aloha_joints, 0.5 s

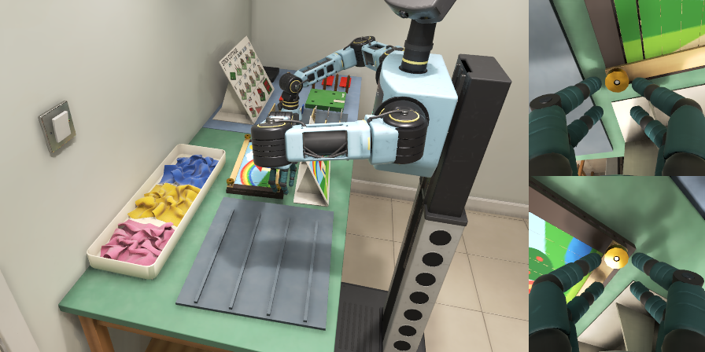R joints 72 73 -93 112 -98 74 0, 400 -307 51, -5 6 -100, -77 -64 0, 30, tips 19 -24 131, 19 23 131, -19 23 131, -19 -23 131. L joints 84 15 -106 101 -94 75 -13, 362 -5 51, -8 1 -100, -16 -99 0, 31, tips 18 23 131, 19 -24 131, -19 -24 131, -19 23 131. Torso joints 708. Base. Camera 181 1044 798, 19 -81 -56, -97 -24 2
[1.472, 0.270, -1.856, 1.767, -1.648, 1.302, -0.219, 0.27, 0.018, 0.023, 0.131, 0.019, -0.024, 0.131, -0.019, -0.024, 0.131, -0.019, 0.023, 0.131, 1.262, 1.273, -1.618, 1.956, -1.706, 1.290, 0.001, 0.27, 0.019, -0.024, 0.131, 0.019, 0.023, 0.131, -0.019, 0.023, 0.131, -0.019, -0.023, 0.131, 0.708, 0.000, 0.000, 0.000]

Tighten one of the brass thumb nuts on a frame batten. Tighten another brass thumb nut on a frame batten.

[1.427, 0.280, -1.813, 1.765, -1.719, 1.256, 0.979, 0.28, 0.018, 0.023, 0.131, 0.019, -0.024, 0.131, -0.019, -0.023, 0.131, -0.019, 0.023, 0.131, 1.283, 1.272, -1.640, 1.956, -1.754, 1.362, -1.178, 0.27, 0.019, -0.024, 0.131, 0.019, 0.023, 0.131, -0.019, 0.023, 0.131, -0.019, -0.023, 0.131, 0.708, 0.000, 0.000, 0.000]
